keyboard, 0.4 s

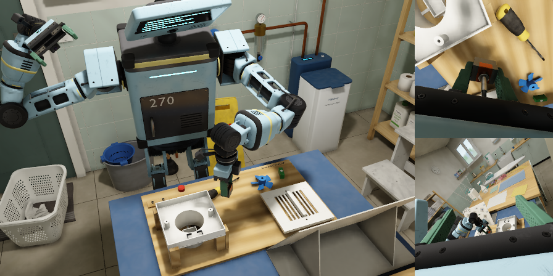R -454 404 1030, 64 7 -76, -70 44 -56, 110. L 34 847 888, 1 100 1, 35 -1 94, 40. Base. Camera 988, -2 59 81, 100 3 0

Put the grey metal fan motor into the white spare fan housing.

L> a64 r13 s51 e29 x39
